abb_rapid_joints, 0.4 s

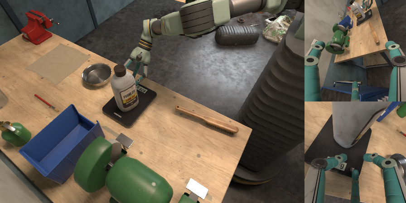R joints 92 29 122 88 98 94 115, 439 -650 73, 67 -5 -74, -7 -100 0, 44, tips 0 -30 147, 26 15 147, -26 15 147. L joints 38 46 -28 144 -131 75 -114, 402 67 273, 40 -81 -43, -92 -34 -21, 142, tips 0 82 147, 71 -41 147, -71 -41 147. Torso joints 479. Camera 866 -209 707, -47 -37 -80, -57 82 -4
T_ROB_R: MoveAbsJ [92.1,28.5,122.0,88.1,98.2,93.9,114.8], vmax, fine, tool0;
T_ROB_R: g_MoveTo 43.8;
T_ROB_R: Set_thumb [0.0,-30.1,146.6];
T_ROB_R: Set_index [25.9,14.9,146.9];
T_ROB_R: Set_middle [-25.7,15.0,146.6];
T_ROB_L: MoveAbsJ [37.7,46.0,-28.0,144.0,-131.1,75.4,-113.8], vmax, fine, tool0;
T_ROB_L: g_MoveTo 142.1;
T_ROB_L: Set_thumb [0.0,82.0,146.6];
T_ROB_L: Set_index [71.1,-41.0,146.5];
T_ROB_L: Set_middle [-71.1,-41.1,146.5];
Set_torso [479.4];

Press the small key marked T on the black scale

T_ROB_R: MoveAbsJ [87.2,28.9,125.0,84.0,102.4,91.7,116.4], vmax, fine, tool0;
T_ROB_R: g_MoveTo 44.7;
T_ROB_R: Set_thumb [0.0,-30.0,146.6];
T_ROB_R: Set_index [26.3,15.0,147.0];
T_ROB_R: Set_middle [-25.8,15.4,146.8];
